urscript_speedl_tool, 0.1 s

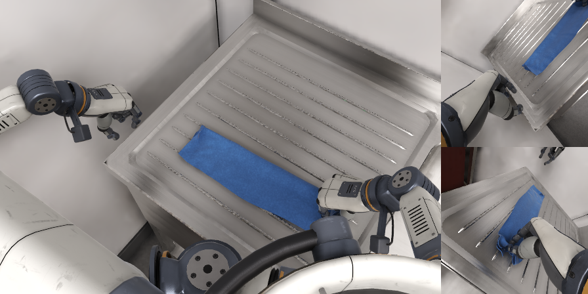R 189 830 315, 4 100 -2, -89 4 46, 0, tips 15 40 125, 18 54 126, 7 45 63, -10 42 56, -22 42 51. L -243 740 489, -1 100 -1, -80 -1 -60, 17, tips 15 -24 124, 15 -69 125, 7 -44 75, -10 -40 66, -21 -39 59. Camera 846, -4 86 51, 100 5 0

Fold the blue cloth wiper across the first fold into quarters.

speedl(in_tool([-0.006, 0.010, -0.059, 0.00, 0.00, 0.00]), a=5) # right
rq_move(255) # right
set_thumb([0.000, 0.000, 0.000]) # right
set_index([0.000, 0.000, 0.000]) # right
set_middle([0.000, 0.000, 0.000]) # right
set_ring([0.002, 0.009, -0.010]) # right
set_little([0.000, 0.000, 0.000]) # right
speedl(in_tool([0.000, 0.000, 0.000, 0.00, 0.00, 0.00]), a=5) # left
rq_move(208) # left
set_thumb([0.000, 0.000, 0.000]) # left
set_index([0.000, 0.000, 0.000]) # left
set_middle([0.000, 0.000, 0.000]) # left
set_ring([0.000, 0.000, 0.000]) # left
set_little([0.000, 0.000, 0.000]) # left
